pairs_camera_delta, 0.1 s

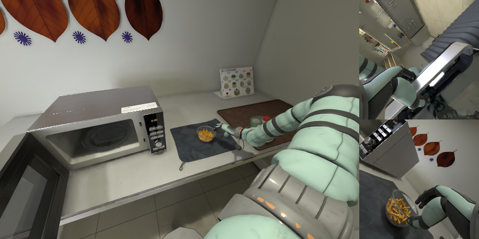R 225 81 713, -36 43 83, -54 -82 19, 31, tips 13 17 104, 18 61 105, 3 61 105. L -405 354 209, 82 -28 50, -56 -50 66, 25, tips 13 -21 104, 17 -58 105, 3 -58 105. Base. Head -38 36. Camera 1569, 0 -81 -59

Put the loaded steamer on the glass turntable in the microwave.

R: position x=+0 y=-14 z=-12 rotation rx=-0.1 ry=-0.2 rz=+0.0 grip=+1 thumb thumb_x=+0 thumb_y=+0 thumb_z=+0 index index_x=+0 index_y=+0 index_z=+0 middle middle_x=+0 middle_y=+0 middle_z=+0 | L: position x=+0 y=+0 z=+0 rotation rx=+0.0 ry=+0.0 rz=-0.1 grip=-1 thumb thumb_x=+0 thumb_y=+0 thumb_z=+0 index index_x=+0 index_y=+0 index_z=+0 middle middle_x=+0 middle_y=+0 middle_z=+0
